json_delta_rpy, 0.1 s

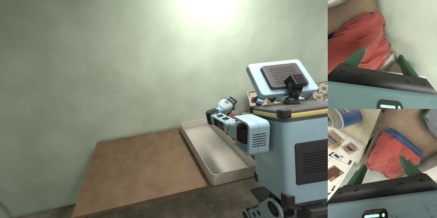R 578 -192 265, 28 2 -96, -73 65 -20, 93. L 694 9 219, 64 -25 -73, 59 -44 67, 93. Base. Camera -636 725 906, 91 -6 -40, -11 -99 -9

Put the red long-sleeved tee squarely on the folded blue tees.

{"right": {"position": {"x": -2.7, "y": 1.4, "z": -4.1}, "rotation": {"roll": -1.2, "pitch": -1.6, "yaw": 2.8}, "grip": 0.81}, "left": {"position": {"x": -13.5, "y": -0.4, "z": 1.4}, "rotation": {"roll": -2.7, "pitch": 1.1, "yaw": 1.5}, "grip": 0.81}}
